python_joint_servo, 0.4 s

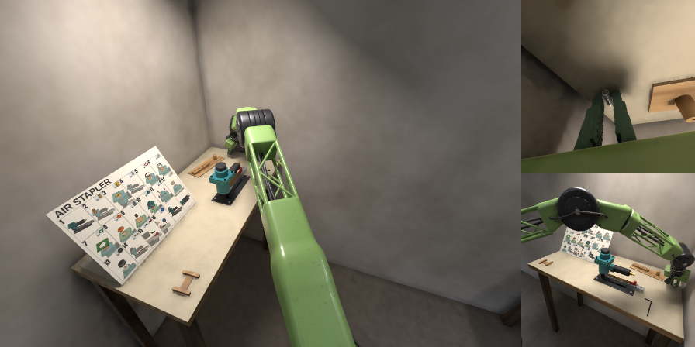R joints 10 66 51 18 43 -57, 1222 -145 3, 39 15 -91, -57 82 -11, 16. Torso joints 589. Base. Head -23 35. Camera 21 160 707, 75 -32 -57, -39 -92 0
arm.servo_j([0.168, 1.153, 0.882, 0.320, 0.751, -0.997])
arm.gripper.move(0.016)
torso.move(0.589)
base.move(0.000, 0.000, 0.000)
head.move(-0.403, 0.612)

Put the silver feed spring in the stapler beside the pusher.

arm.servo_j([0.168, 1.154, 0.882, 0.320, 0.750, -0.997])
arm.gripper.move(0.000)
base.move(0.000, 0.000, -0.001)
